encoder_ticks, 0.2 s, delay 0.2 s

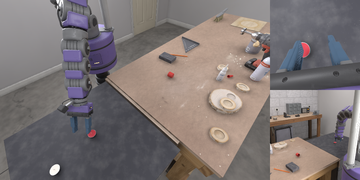R joints 19 18 -27 21 -140 -2 8, 710 33 936, 57 -11 -82, -20 -98 -1, 54. Torso joints 165. Base. Camera 985 273 1469, -67 3 -74, 9 100 -4
2259,2253,1742,2284,459,2029,2140,54,165,0,0,2048

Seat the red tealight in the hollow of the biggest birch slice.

2255,2251,1744,2285,461,2028,2138,54,165,0,0,2048
